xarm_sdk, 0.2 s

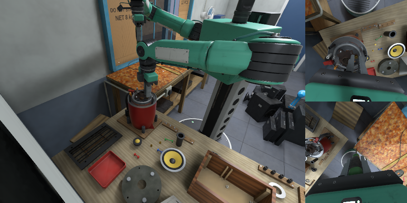R 499 -296 401, 0 0 -100, -26 -97 0, 29. L 592 23 227, 0 0 -100, 4 100 0, 12. Base. Camera 837 515 602, -39 -69 -61, -88 46 4
right.set_servo_cartesian([498.8, -296.3, 401.3, 179.8, 0.1, -14.8])
right.set_gripper_position(224)
left.set_servo_cartesian([591.8, 22.8, 227.2, 180.0, 0.1, 177.6])
left.set_gripper_position(92)
base.move(0.0, 0.0, 0.0)

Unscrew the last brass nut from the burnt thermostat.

right.set_servo_cartesian([498.7, -296.2, 401.7, 179.7, 0.1, -14.8])
right.set_gripper_position(0)
left.set_servo_cartesian([591.5, 22.4, 231.4, 179.9, 0.0, 153.1])
left.set_gripper_position(117)
base.move(0.0, -0.1, 0.0)
